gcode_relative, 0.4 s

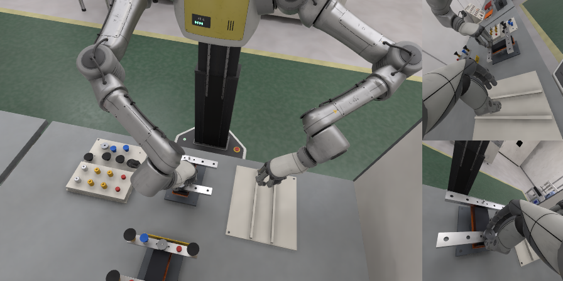R 606 4 104, 0 -1 -100, -85 53 0, 24, tips 15 28 134, 26 69 136, 7 68 135, -11 43 71. L 540 295 134, 0 0 -100, -37 93 0, 40, tips 14 -23 134, 26 -79 135, 7 -79 135, -11 -43 71. Base. Camera 968 138 860, -59 -8 -80, -20 98 5

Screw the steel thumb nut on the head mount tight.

T1 G91 G1 X-0.5 Y-0.2 Z0.1 A0.3 B-0.1 C-10.7 S11.6
T1 M100 (thumb) 0.8 10.9 -2.0
T1 M100 (index) -0.7 -5.6 -1.0
T1 M100 (middle) -0.4 -3.9 -1.4
T1 M100 (ring) 0.0 0.0 -1.3
